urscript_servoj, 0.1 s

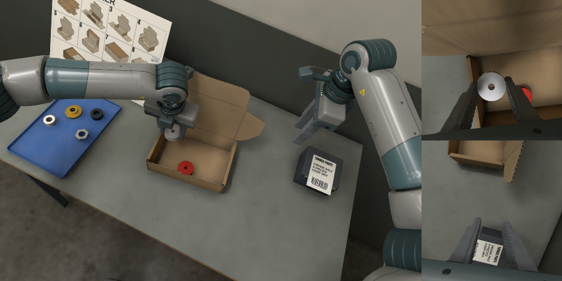R joints 95 47 -80 76 -88 103 -56, 693 -388 236, 0 5 -100, 100 -7 0, 39. L joints 90 7 -92 79 -97 86 -111, 674 -56 105, 13 0 -99, -7 -100 -1, 48. Torso joints 664. Camera 266 -156 806, 51 -2 -86, 20 -97 14
servoj([1.6594, 0.8147, -1.3881, 1.3196, -1.5315, 1.7943, -0.9837]) # right
rq_move(177) # right
servoj([1.5650, 0.1151, -1.6023, 1.3715, -1.6993, 1.4945, -1.9442]) # left
rq_move(160) # left
set_torso([0.664])

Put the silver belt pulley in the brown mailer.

servoj([1.6598, 0.8135, -1.3881, 1.3198, -1.5311, 1.7949, -0.9822]) # right
servoj([1.5022, 0.0683, -1.6379, 1.3120, -1.7549, 1.4320, -1.9452]) # left
rq_move(179) # left
